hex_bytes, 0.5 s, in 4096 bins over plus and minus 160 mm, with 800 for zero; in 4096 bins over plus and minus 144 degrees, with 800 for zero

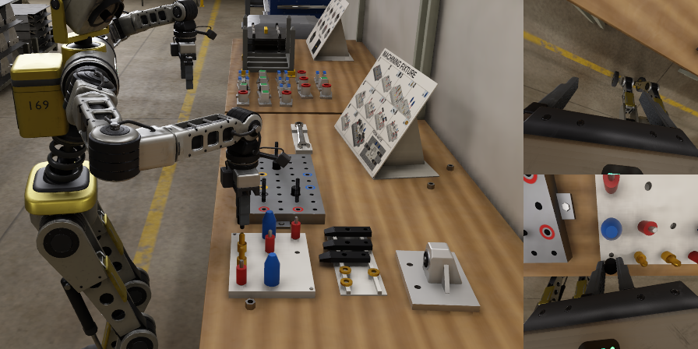R -31 620 1164, 0 100 0, 24 0 -97, 21. L -222 508 1837, 0 100 0, 24 0 -97, 110. Base. Camera 690, 1 41 91, 100 -2 0

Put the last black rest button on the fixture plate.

9CD4794E7800800800FFF800800800800800800000800800800
